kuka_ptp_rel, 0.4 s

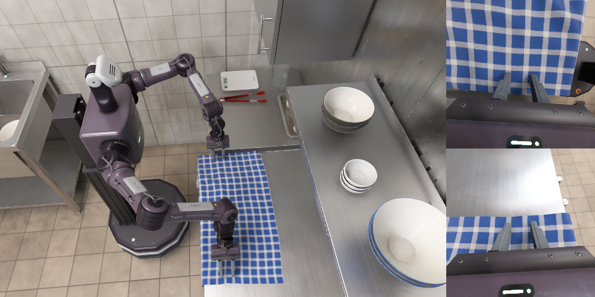R joints 112 55 -141 81 -79 -23 26, 485 -591 872, 0 -70 -72, -100 0 0, 35. L joints 97 20 -103 91 -64 11 -107, 490 -21 871, 0 -27 -96, -100 0 0, 35. Torso joints 669. Camera 463 -913 2172, 3 59 -81, 100 -8 -2

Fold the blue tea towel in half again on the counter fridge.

R: PTP_REL {A1 -2.86, A2 0.27, A3 2.53, A4 -1.19, A5 0.10, A6 -1.26, A7 -0.40}
R: GRIP(32.1)
L: PTP_REL {A1 -0.75, A2 -0.30, A3 -0.53, A4 -0.51, A5 0.66, A6 -0.50, A7 -0.34}
L: GRIP(31.9)
